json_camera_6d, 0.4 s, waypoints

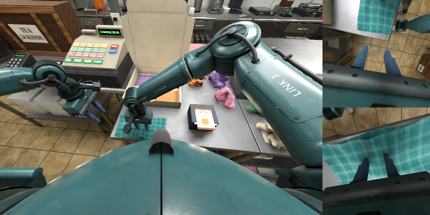R -95 96 536, 0 61 79, -100 -8 6, 36. L -266 32 459, 21 62 76, -10 79 -61, 40. Base. Head 0 52. Camera 496, 0 -62 -79
{"right": {"position": [-0.095, 0.096, 0.536], "rotation": [-0.099, 0.785, -0.612, -0.995, -0.079, 0.059], "gripper": 0.036}, "left": {"position": [-0.266, 0.032, 0.459], "rotation": [0.973, -0.050, -0.225, -0.100, 0.787, -0.609], "gripper": 0.040}, "base": [0.000, 0.000, 0.000], "head": [0.001, 0.908]}

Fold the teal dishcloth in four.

{"right": {"position": [-0.095, 0.095, 0.534], "rotation": [-0.099, 0.785, -0.612, -0.995, -0.079, 0.059], "gripper": 0.044}, "left": {"position": [-0.266, 0.032, 0.459], "rotation": [0.973, -0.051, -0.225, -0.100, 0.784, -0.613], "gripper": 0.040}, "base": [0.000, 0.000, 0.000], "head": [-0.002, 0.906]}
